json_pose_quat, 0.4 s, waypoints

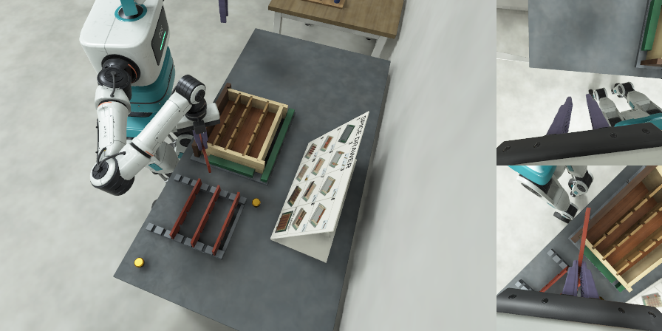R 306 -331 154, -1 0 -100, 94 34 -1, 7. L 331 301 196, 0 0 -100, -9 -100 0, 34. Base. Camera 483 -911 1021, -2 50 -86, 100 4 0
{"right": {"position": [0.306, -0.331, 0.154], "rotation": [0.003, -0.573, -0.820, 0.003], "gripper": 0.007}, "left": {"position": [0.331, 0.301, 0.196], "rotation": [0.002, 0.999, -0.044, 0.000], "gripper": 0.034}, "base": [0.000, 0.000, 0.000]}

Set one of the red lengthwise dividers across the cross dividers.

{"right": {"position": [0.396, -0.211, 0.155], "rotation": [0.000, -0.355, -0.935, 0.000], "gripper": 0.000}}
